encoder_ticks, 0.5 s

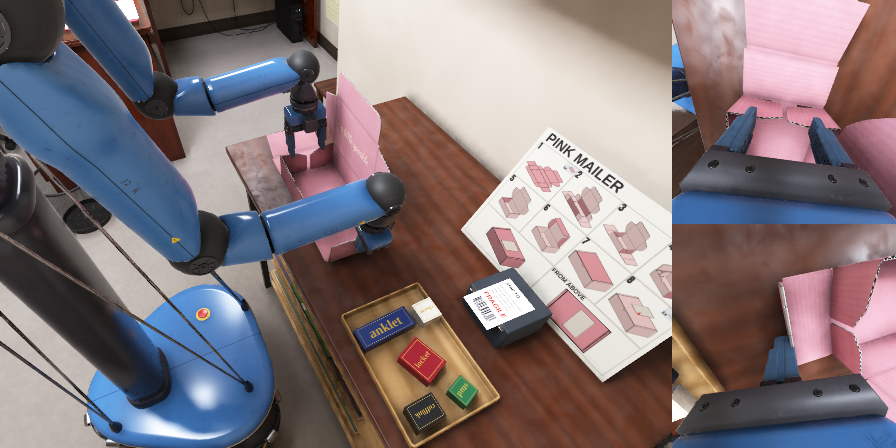R joints 3 8 86 14 -93 0, 484 -181 50, 2 24 -97, 3 97 24, 0. L joints -8 10 90 0 -100 -84, 491 154 82, 1 0 -100, 100 -4 1, 74. Torso joints 749. Base. Camera 172 -641 764, 30 58 -76, 90 -43 3
2077,2137,3027,2207,987,2052,0,1953,2164,3070,2049,913,1096,74,749,0,0,2048

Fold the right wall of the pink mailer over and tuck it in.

2075,2143,3017,2207,989,2053,2,1955,2166,3065,2049,916,1094,74,748,1,0,2048
